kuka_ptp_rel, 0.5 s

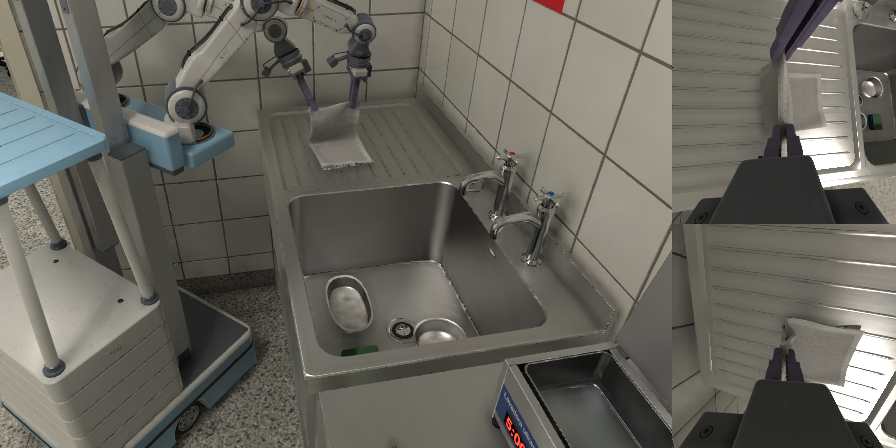R joints 41 35 80 14 67 -6, 683 -464 1037, 12 19 -97, -64 -73 -22, 5. L joints -58 45 66 8 44 15, 597 -379 1037, 14 -42 -90, -64 -73 24, 7. Torso joints 717. Camera -614 -1267 1690, 67 45 -59, 56 -83 1

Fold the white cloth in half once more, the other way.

R: PTP_REL {A1 11.13, A2 7.77, A3 -2.72, A4 8.20, A5 3.36, A6 -15.26}
R: GRIP(4.0)
L: PTP_REL {A1 -4.53, A2 7.49, A3 -6.63, A4 1.14, A5 -0.78, A6 4.00}
L: GRIP(5.7)
